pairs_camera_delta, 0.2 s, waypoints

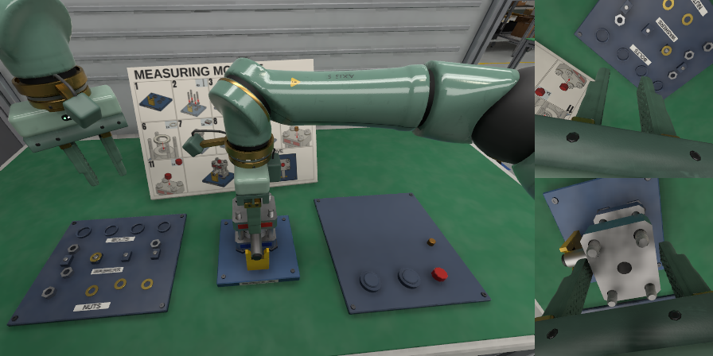R -25 57 444, 0 75 67, -9 -66 74, 70. L -256 -10 388, 0 74 67, -82 39 -43, 30. Base. Camera 434, 0 -75 -67

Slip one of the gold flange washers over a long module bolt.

R: position x=+0 y=-7 z=-6 rotation rx=+0.0 ry=+0.0 rz=+0.0 | L: position x=+0 y=+0 z=+0 | base forward=+0 left=+0 turn_left=+0.0
